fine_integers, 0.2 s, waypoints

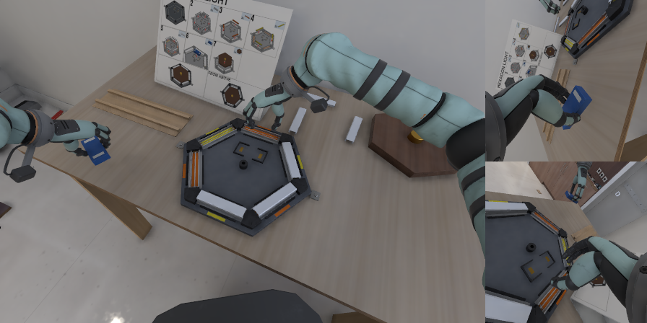R 531 -123 103, -1 0 -100, 28 96 0, 41, tips 13 13 104, 18 66 105, 3 67 105. L 518 274 89, 25 16 -96, -54 84 0, 31, tips 12 -17 105, 18 -61 105, 3 -61 105. Base. Head -8 46. Camera 144 -10 497, 58 -10 -81, -14 -99 2
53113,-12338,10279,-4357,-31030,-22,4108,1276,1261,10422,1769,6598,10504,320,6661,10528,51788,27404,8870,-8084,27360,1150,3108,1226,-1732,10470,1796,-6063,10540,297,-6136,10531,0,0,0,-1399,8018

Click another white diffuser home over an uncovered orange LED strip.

54831,-14479,9858,-5052,-31004,-14,4100,1292,1300,10423,1762,6551,10507,323,6673,10527,51793,27369,8887,-8082,27358,1163,1626,1356,-3137,10166,1768,-5102,10348,315,-5677,10412,0,0,0,-1396,8018
